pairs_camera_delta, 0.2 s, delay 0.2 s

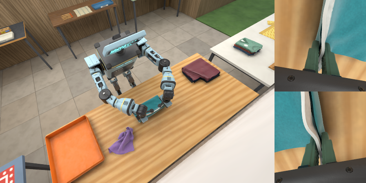R 38 239 1080, 2 49 87, 53 73 -43, 7. L 240 125 1135, 2 49 87, -53 -74 42, 8. Base. Camera 1874, -8 -56 -82

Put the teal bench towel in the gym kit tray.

R: position x=-1 y=-5 z=-5 rotation rx=-0.3 ry=+0.1 rz=-0.1 grip=-1 | L: position x=-1 y=-5 z=-6 rotation rx=-0.3 ry=+0.3 rz=-0.2 grip=-1 | base forward=+0 left=+0 turn_left=+0.0
